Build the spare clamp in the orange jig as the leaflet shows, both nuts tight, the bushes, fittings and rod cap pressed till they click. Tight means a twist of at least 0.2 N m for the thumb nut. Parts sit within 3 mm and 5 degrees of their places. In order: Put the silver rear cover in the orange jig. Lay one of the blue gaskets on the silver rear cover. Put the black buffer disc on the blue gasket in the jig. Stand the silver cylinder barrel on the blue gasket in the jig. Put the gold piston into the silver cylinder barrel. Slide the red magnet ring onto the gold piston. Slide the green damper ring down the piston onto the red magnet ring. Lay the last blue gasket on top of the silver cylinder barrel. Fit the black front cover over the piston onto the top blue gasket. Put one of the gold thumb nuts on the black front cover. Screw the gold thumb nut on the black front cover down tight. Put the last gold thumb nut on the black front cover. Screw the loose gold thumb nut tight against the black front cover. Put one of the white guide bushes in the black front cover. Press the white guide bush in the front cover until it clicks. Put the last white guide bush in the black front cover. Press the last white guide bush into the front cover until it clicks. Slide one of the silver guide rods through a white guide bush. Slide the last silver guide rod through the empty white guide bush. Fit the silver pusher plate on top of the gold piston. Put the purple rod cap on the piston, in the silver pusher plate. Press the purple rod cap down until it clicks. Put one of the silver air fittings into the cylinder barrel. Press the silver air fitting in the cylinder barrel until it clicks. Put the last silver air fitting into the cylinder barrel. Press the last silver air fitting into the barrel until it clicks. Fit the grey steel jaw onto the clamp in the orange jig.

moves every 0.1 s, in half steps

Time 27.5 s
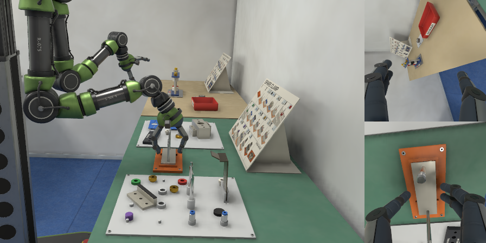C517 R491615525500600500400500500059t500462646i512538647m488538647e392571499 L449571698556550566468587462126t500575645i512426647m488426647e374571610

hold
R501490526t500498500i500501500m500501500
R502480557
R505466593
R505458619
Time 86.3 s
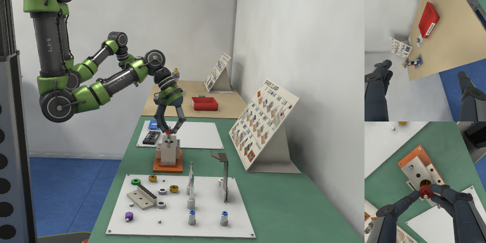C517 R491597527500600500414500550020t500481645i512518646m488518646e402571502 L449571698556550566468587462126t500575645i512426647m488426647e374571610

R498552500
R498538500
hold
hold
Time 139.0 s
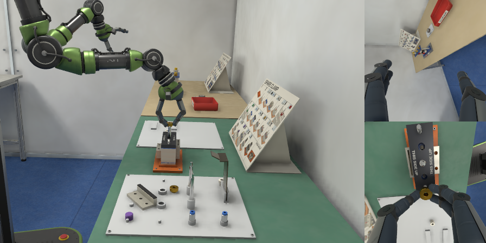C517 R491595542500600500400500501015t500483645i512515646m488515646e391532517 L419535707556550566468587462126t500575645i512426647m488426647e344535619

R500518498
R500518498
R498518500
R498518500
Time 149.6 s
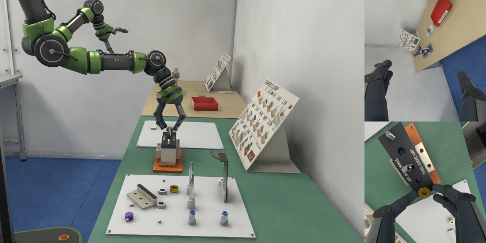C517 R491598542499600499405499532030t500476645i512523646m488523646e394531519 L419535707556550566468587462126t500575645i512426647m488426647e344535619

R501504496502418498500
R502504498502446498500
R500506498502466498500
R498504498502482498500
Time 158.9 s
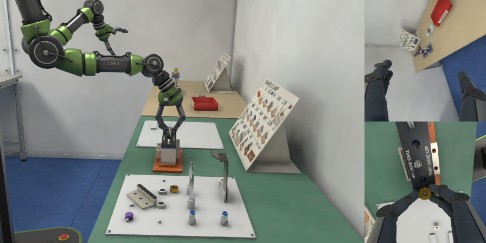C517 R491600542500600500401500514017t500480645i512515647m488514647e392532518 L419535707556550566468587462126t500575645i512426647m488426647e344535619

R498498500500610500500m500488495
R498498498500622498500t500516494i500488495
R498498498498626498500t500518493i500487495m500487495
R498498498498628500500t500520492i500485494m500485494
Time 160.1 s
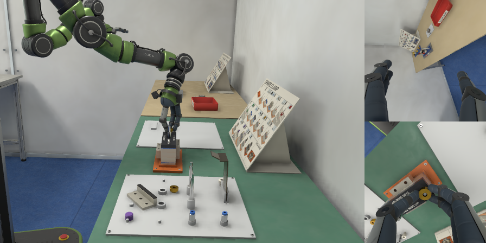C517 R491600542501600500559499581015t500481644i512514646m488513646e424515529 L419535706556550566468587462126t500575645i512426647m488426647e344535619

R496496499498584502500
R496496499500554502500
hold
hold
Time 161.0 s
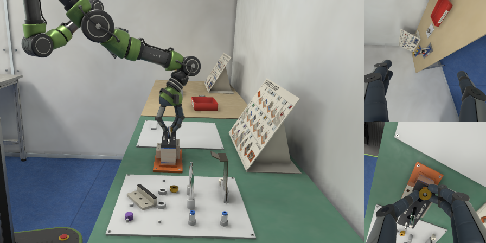C517 R491600542500600500585500552015t500481644i512514646m488513646e429511528 L419535706556550566468587462126t500575645i512426647m488426647e344535619

R496496499500484500500t500498500i500501500m500501500
R496492499500472500500t500497500i500502500m500502500
R498490498500462500500t500497500i500503500m500503500
R498488498500450500500t500497500i500503500m500504500
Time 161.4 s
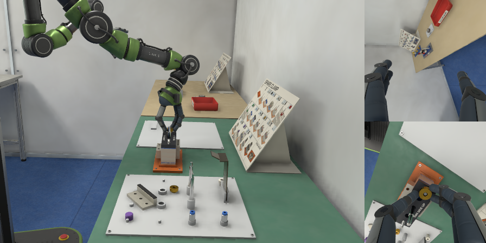C517 R491600542500600500580500560021t500478645i512517647m488516647e428512528 L419535707556550566468587462126t500575645i512426647m488426647e344535619

R498490498500426500500t500499499i500503499m500503499
R498494498500400500500t500501500i500505500m500505500
R498496498500380498500t500500501
R498498498500372498500t500499501m500504500
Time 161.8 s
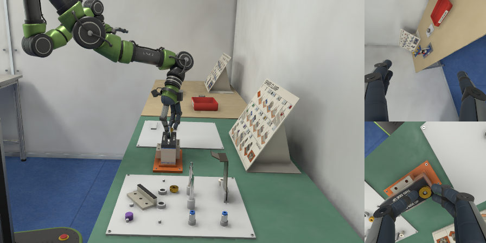C517 R491598542500600501540499592027t500477645i512521646m488521646e420518529 L419535707556550566468587462126t500575645i512426647m488426647e344535619

R496498499498368498500m500502500
R498498498498368498500
R495498497498368498500
R497498496498368498500
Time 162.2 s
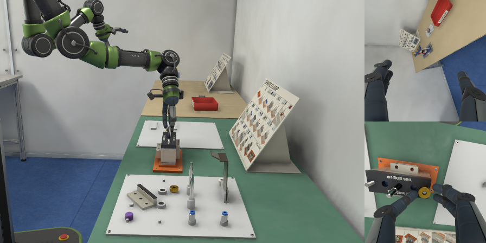C517 R491598542500600501468499595029t500476645i512523647m488523646e407525526 L418535707556550566468587462126t500575645i512426647m488426647e344535619

R497498496500368498500
R498498498500368498500
R497498496500368498500
R500498498500372498500
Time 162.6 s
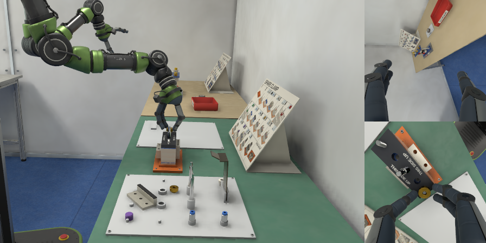C517 R491598542499600500413499548030t500476645i512523647m488523646e396531520 L419535707556550566468587462126t500575645i512426647m488426647e344535619

R500502498502392498500
R502506498502418498500
R502508498501446496500
R500508498502466498500
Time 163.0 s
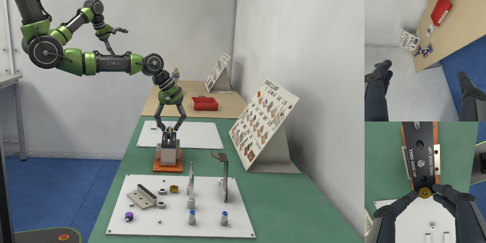C517 R491599542500600499400500498030t500476645i512523647m488523646e392532517 L419535706556550566468587462126t500575645i512426647m488426647e344535619

R498506498502482498500
hold
R498500498
R500498498500498500500
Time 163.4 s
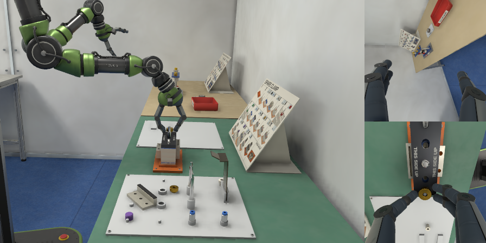C517 R491600542500600500400500491030t500476645i512523647m488523646e391532516 L419535707556550566468587462126t500575645i512426647m488426647e344535619

hold
hold
hold
R498498500500502500500t500505500i500495500m500495500
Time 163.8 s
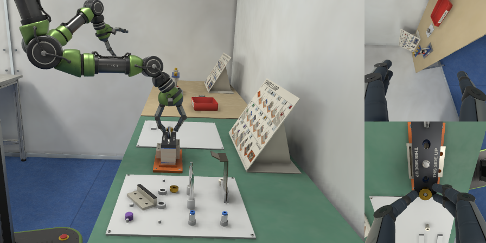C517 R491600542500600500401500490030t500476645i512523647m488523646e391532516 L419535707556550566468587462126t500575645i512426647m488426647e344535619

hold
R498496500500504500500i500495500
R498498498500504500500t500500501i500495500m500495500
R498498498500506500500t500499500i500495500m500495500
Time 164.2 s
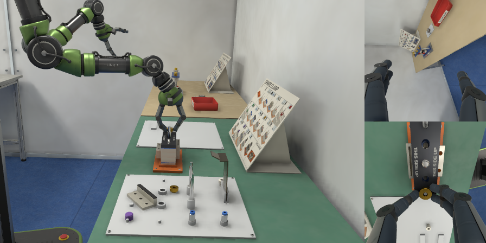C517 R491600542500600500400500492021t500479646i512517647m488517647e391532516 L419535707556550566468587462126t500575645i512426647m488426647e344535619

R498498498500508500500i500495500m500495500
R498500498500514500500i500499500m500495500
R500500500500524500500t500509497i500494498m500495498
R500500500500544500500t500518493i500489495m500490495
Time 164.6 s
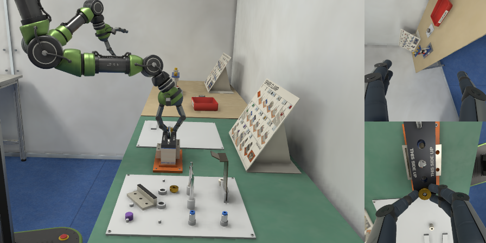C517 R491600542500600500400500501018t500480645i512515647m488514647e391532517 L418535706556550566468587462126t500575645i512426647m488426647e344535619

R500500500500566500500t500523490i500484493m500485493
R498498498500590500500
R498498498500610500500
R498498500500622498500t500520492
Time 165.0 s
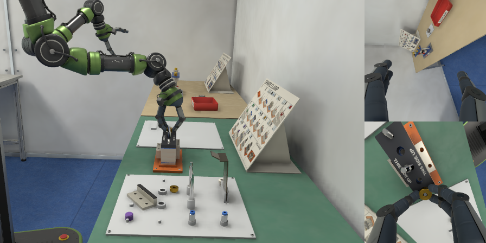C517 R491600542499600501413499549015t500482644i512514646m488514646e395531519 L419535706556550566468587462126t500575645i512426647m488426647e344535619

R498498500498626498500
R498498500498628498500
R498498500498628500500
R498496500498628500500
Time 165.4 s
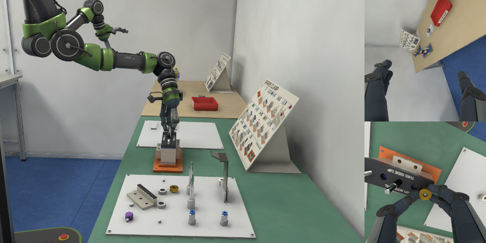C517 R491600542500600501466499594015t500482645i512514646m488514646e405527525 L419535706556550566468587462126t500575645i512426647m488426647e344535619

R498496500498628500500
R498496498498628500500
R498496498500628502500
R498496498500628502500
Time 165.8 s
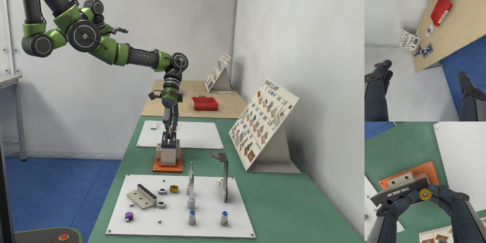C517 R491600542501600500535499594015t500481645i512514646m488514646e418519529 L419535707556550566468587462126t500575645i512426647m488426647e344535619

R498496498500624502500
R498496498500608502500
R498496498500586502500
R498496498500554502500
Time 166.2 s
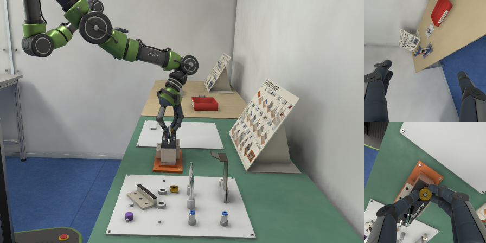C517 R491600542501600499581500559015t500482645i512514646m488514646e427513529 L419535707556550566468587462126t500575645i512426647m488426647e344535619

hold
R498496500502512502500
hold
hold
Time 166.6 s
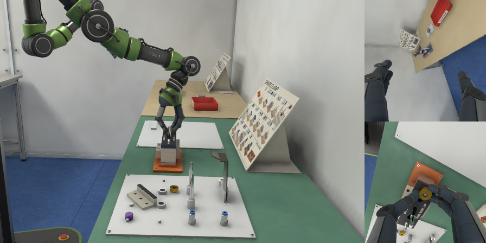C517 R491600542500600500585500552015t500482645i512514646m488514646e429511528 L419535707556550566468587462126t500575645i512426647m488426647e344535619

hold
R498498498500498500500t500510496i500492497m500492497
R498498498500494500500t500501500i500499500m500499500
R498494498500484500500t500499500i500501500m500502500
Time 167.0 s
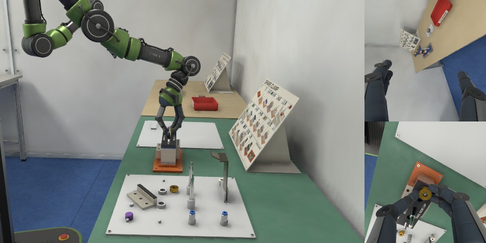C517 R491600542500600500584500554018t500480645i512515647m488515646e429511528 L419535707556550566468587462126t500575645i512426647m488426647e344535619

R498492498500474500500t500498500i500503500m500503500
R496490499500462500500t500497500i500504500m500504500
R496488499500450500500t500497500i500504500m500504500
R496490499500426500500t500497500
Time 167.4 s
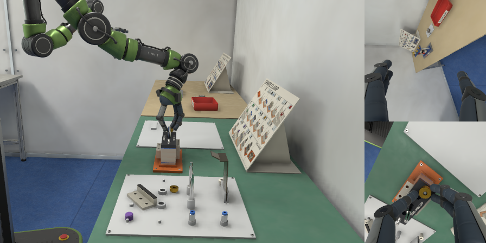C517 R491599542500600500573500568024t500477645i512518647m488518646e427513529 L419535707556550566468587462126t500575645i512426647m488426647e344535619

R496494499500400500500t500499500i500504500m500504500
R498496498500380500500i500504500
R498498498498372500500m500503500
R498498498498370498500
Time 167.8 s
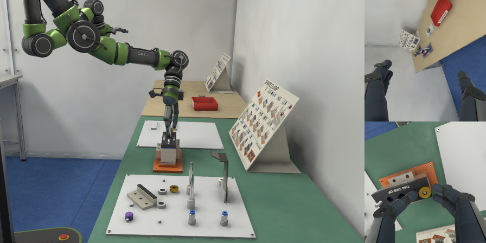C517 R491598542500600501513499599029t500476645i512523647m488522646e417520528 L419535707556550566468587462126t500575645i512426647m488426647e344535619

R496498499498368498500
R495498497500368498500
R495498497500368498500
R497498496500368498500
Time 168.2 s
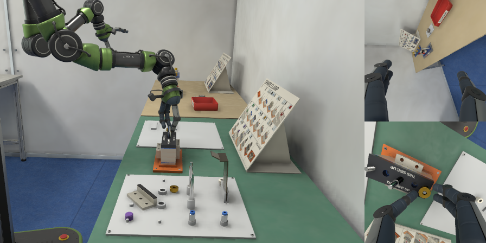C517 R491598542499600500443499582030t500476645i512523647m488523646e404527524 L419535707556550566468587462126t500575645i512426647m488426647e344535619

R497498496500368498500
R499498496500368498500
R500500498500372498500
R500502498501394496500
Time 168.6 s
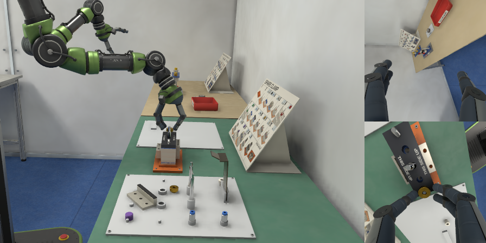C517 R491598542498600499405499531030t500476645i512523647m488523646e394531519 L419535707556550566468587462126t500575645i512426647m488426647e344535619

R500506498501418496500
R502508498502446498500
R500508498502466500500
R500506498502482500500
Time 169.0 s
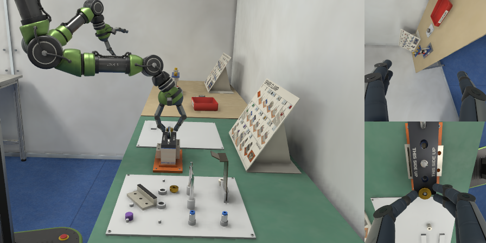C517 R491600542500600500400500494030t500476645i512523647m488523646e391532517 L419535706556550566468587462126t500575645i512426647m488426647e344535619

hold
hold
hold
hold
R498498500t500503500i500495500m500496500
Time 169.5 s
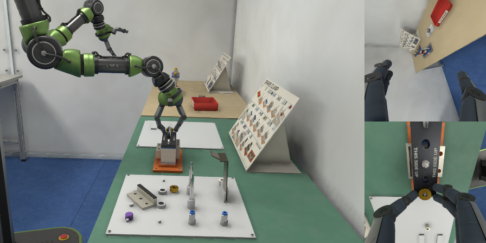C517 R491600542500600500400500490030t500476645i512523647m488523646e391532516 L419535707556550566468587462126t500575645i512426647m488426647e344535619

R498498500500502500500t500504500m500495500
R498498500500504500500i500495500
Rt500504500i500495500m500495500
R498498498500504500500t500499500i500495500m500495500
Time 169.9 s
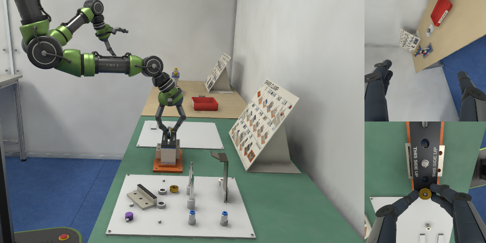C517 R491600542500600500400500492022t500479645i512518647m488518646e391532516 L419535707556550566468587462126t500575645i512426647m488426647e344535619

R498498498500506500500i500495500m500495500
R498498498500514500500i500494500m500495500
R498500498500524500500t500501500i500498499m500499500
R500500500500546500500t500509497i500493497m500494497
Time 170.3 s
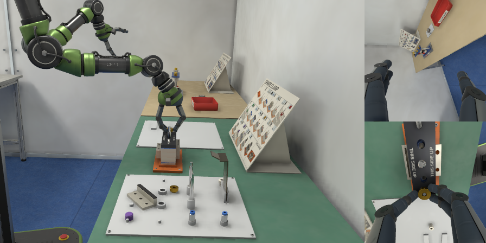C517 R491600542500600500400500501019t500478645i512514647m488515647e391532517 L418535706556550566468587462126t500575645i512426647m488426647e344535619

R500500500500566500500t500517494i500488495m500489495
R500498500500592500500t500522491i500485493m500484493
R498498500500608498500
R498498498498622498500
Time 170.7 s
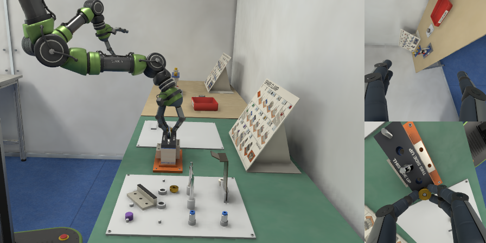C517 R491600542499600501413499549015t500480645i512513646m488513646e395531519 L419535706556550566468587462126t500575645i512426647m488426647e344535619

R498498498498626498500i500485494
R500496498498628500500
R500496498498628500500
R500496498498628500500t500518493i500487495m500487495
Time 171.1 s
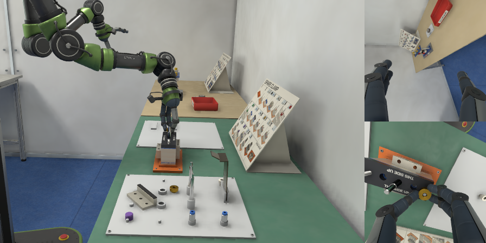C517 R491600542500600501466499594015t500480644i512513646m488513646e405527525 L419535707556550566468587462126t500575645i512426647m488426647e344535619

R498496498498628500500t500514495i500490496m500490496
R498496498498628500500t500515495i500489496m500489496
R498496498498626500500
R498496498498626500500t500514495i500490496m500490496
